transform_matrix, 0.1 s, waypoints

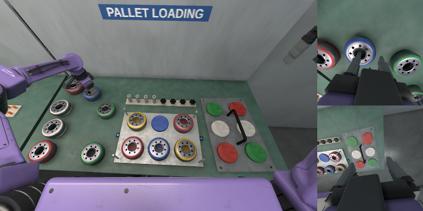R 475 -490 384, 0 0 -100, 0 -100 0, 94. L 594 403 67, 0 0 -100, -64 -77 0, 52. Base. Head 0 57. Camera 120 0 647, 54 0 -84, 0 -100 0
right matrix: 1.000 0.000 0.000 0.475 0.000 -1.000 0.000 -0.490 0.000 0.000 -1.000 0.384; gripper: 0.094
left matrix: 0.767 -0.642 0.002 0.594 -0.642 -0.767 0.000 0.403 0.002 -0.001 -1.000 0.067; gripper: 0.052
base: 0.000 0.000 0.000
head: 0.001 0.999

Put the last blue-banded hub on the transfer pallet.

right matrix: 1.000 0.000 0.000 0.476 0.000 -1.000 0.000 -0.489 0.000 0.000 -1.000 0.383
left matrix: 0.763 -0.646 -0.001 0.596 -0.646 -0.763 0.002 0.403 -0.002 -0.001 -1.000 0.031
head: 0.003 0.990
